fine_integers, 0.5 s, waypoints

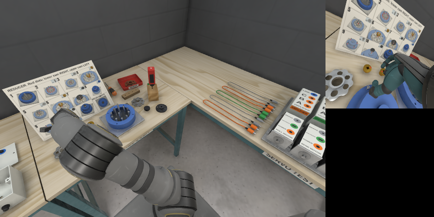R 596 149 107, 11 22 -97, 89 -45 0, 26, tips 13 13 90, 13 66 91, 5 36 62. Base. Camera 0 105 670, 52 -47 -71, -67 -75 0
59565,14917,10664,-25529,-15681,-3235,2577,1309,1292,9041,1337,6613,9114,516,3643,6233,0,0,0

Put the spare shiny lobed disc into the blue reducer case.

58576,23299,5553,-24905,-16513,-3232,2673,1315,1300,9036,1339,6618,9109,517,3644,6245,2,-2,1
